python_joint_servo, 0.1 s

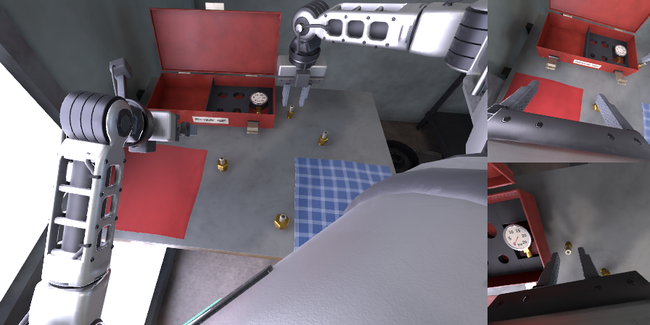R joints 69 65 -83 79 -96 76 -132, 459 -436 64, 0 0 -100, -55 -83 0, 36. L joints 27 -9 -37 100 7 -86 5, 479 -88 136, 51 -40 -77, -61 -79 0, 110. Torso joints 460. Base. Head -33 55. Camera 100 -39 502, 48 -31 -82, -54 -84 0
right.servo_j([1.199, 1.141, -1.453, 1.381, -1.680, 1.324, -2.311])
right.gripper.move(0.036)
left.servo_j([0.470, -0.164, -0.653, 1.744, 0.128, -1.509, 0.092])
left.gripper.move(0.110)
torso.move(0.460)
base.move(0.000, 0.000, 0.000)
head.move(-0.576, 0.959)

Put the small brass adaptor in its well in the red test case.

right.servo_j([1.167, 1.122, -1.461, 1.356, -1.688, 1.284, -2.312])
head.move(-0.575, 0.959)
